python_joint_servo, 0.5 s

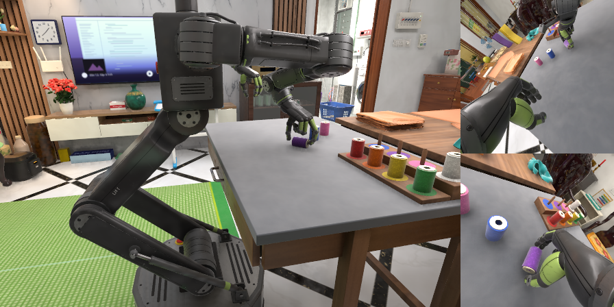R joints 85 5 -107 107 62 -108 152, 388 -13 771, 1 0 -100, 67 -74 0, 70, tips 15 4 124, 23 89 126, 7 90 125, -10 40 66, -22 39 60. L joints 90 112 -91 131 108 -51 -28, 305 357 889, 7 -6 -100, -76 65 -9, 30, tips 15 -25 124, 21 -69 126, 4 -69 125, -12 -69 122, -28 -72 109. Torso joints 315. Base. Camera -14 -855 1041, 16 93 -33, 98 -18 -2
right.servo_j([1.486, 0.085, -1.864, 1.872, 1.087, -1.881, 2.649])
right.gripper.move(0.070)
right.move_thumb(0.015, 0.004, 0.124)
right.move_index(0.023, 0.089, 0.126)
right.move_middle(0.007, 0.090, 0.125)
right.move_ring(-0.010, 0.040, 0.066)
right.move_little(-0.022, 0.039, 0.060)
left.servo_j([1.574, 1.960, -1.580, 2.289, 1.886, -0.895, -0.494])
left.gripper.move(0.030)
left.move_thumb(0.015, -0.025, 0.124)
left.move_index(0.021, -0.069, 0.126)
left.move_middle(0.004, -0.069, 0.125)
left.move_ring(-0.012, -0.069, 0.122)
left.move_little(-0.028, -0.072, 0.109)
torso.move(0.315)
base.move(0.000, 0.000, 0.000)

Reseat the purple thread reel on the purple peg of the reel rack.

right.servo_j([1.573, 0.089, -1.857, 1.910, 1.165, -1.868, 2.654])
right.move_ring(-0.010, 0.041, 0.066)
left.servo_j([1.570, 1.960, -1.587, 2.289, 1.882, -0.886, -0.498])
left.move_ring(-0.013, -0.069, 0.122)
torso.move(0.318)
